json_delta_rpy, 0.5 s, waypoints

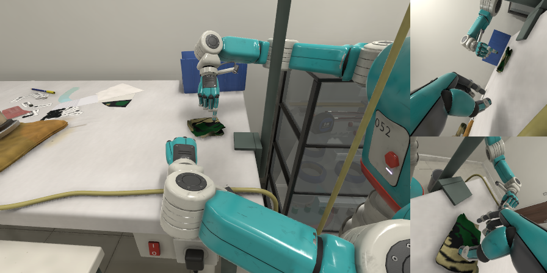R 426 -135 825, 0 -1 -100, -8 100 -1, 30, tips 10 3 82, 10 59 83, 4 28 49, -6 26 44, -14 26 39. L 475 36 812, 31 -64 -70, 0 74 -67, 3, tips 10 -22 82, 10 -40 83, 4 -29 49, -6 -27 44, -14 -26 39. Camera 398 357 1058, 9 -85 -52, -100 -9 -3

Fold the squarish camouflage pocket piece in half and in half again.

{"right": {"position": {"x": 1.1, "y": 8.3, "z": -1.6}, "rotation": {"roll": -4.8, "pitch": 1.5, "yaw": -13.4}, "grip": 0.36, "thumb": {"thumb_x": 0.0, "thumb_y": 5.0, "thumb_z": 0.0}, "index": {"index_x": 0.0, "index_y": -6.2, "index_z": 0.0}, "middle": {"middle_x": 0.0, "middle_y": 0.0, "middle_z": -0.7}, "ring": {"ring_x": -0.1, "ring_y": 0.0, "ring_z": -0.7}, "little": {"little_x": 0.4, "little_y": 0.0, "little_z": -0.9}}, "left": {"position": {"x": 0.2, "y": 0.4, "z": 0.0}, "thumb": {"thumb_x": 0.1, "thumb_y": 0.0, "thumb_z": 0.0}, "index": {"index_x": -0.3, "index_y": -0.4, "index_z": 0.1}, "middle": {"middle_x": 0.0, "middle_y": 0.1, "middle_z": 0.0}, "little": {"little_x": 0.5, "little_y": 0.5, "little_z": -0.4}}}
